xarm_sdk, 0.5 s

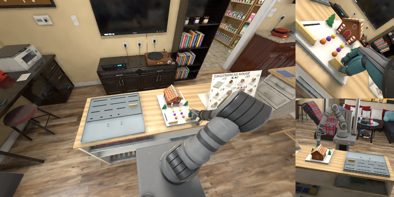R 331 -242 891, 1 2 -100, 100 7 1, 2, tips 12 29 104, 20 45 105, 5 44 105. Base. Camera 15 145 1554, 64 -11 -76, -17 -98 0
arm.set_servo_cartesian([331.5, -242.3, 890.8, 179.5, -1.3, 94.3])
arm.set_gripper_position(23)
arm.move_thumb(11.9, 29.4, 104.3)
arm.move_index(19.8, 44.7, 104.7)
arm.move_middle(5.4, 43.8, 105.4)
base.move(0.0, 0.0, 0.0)

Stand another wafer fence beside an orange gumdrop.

arm.set_servo_cartesian([331.0, -240.6, 887.6, 179.4, -0.7, 94.4])
arm.set_gripper_position(5)
arm.move_thumb(11.5, 43.2, 99.4)
arm.move_index(18.9, 39.1, 103.1)
arm.move_middle(4.7, 37.1, 102.3)
